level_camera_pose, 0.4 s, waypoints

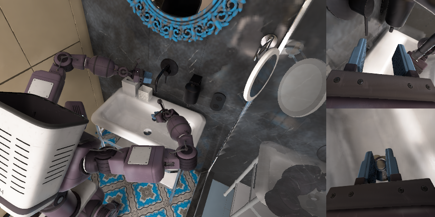R 16 960 843, -61 61 51, 64 0 77, 21. L -32 746 982, 98 20 1, 1 0 -100, 50. Camera 1866, 5 72 69, 100 -7 0
R504740461439561551564500577021 L492686496598520501501500400050

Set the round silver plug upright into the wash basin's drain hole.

R493761457415545525528500596000
